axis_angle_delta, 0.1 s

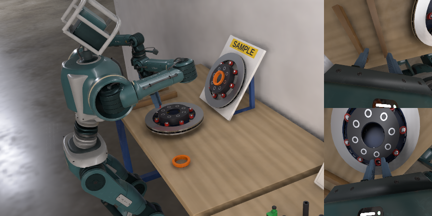R 310 31 100, 15 -15 -98, -69 -73 0, 18. L 328 268 148, 1 0 -100, -52 -85 0, 52. Base. Camera -235 -1625 968, 29 84 -45, 92 -38 -13

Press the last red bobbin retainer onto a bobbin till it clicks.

right position: -1.0 1.2 -1.2; rotation: 0.01 0.00 -1.00 1.9; gripper: 0.9
left position: 0.0 0.0 0.0
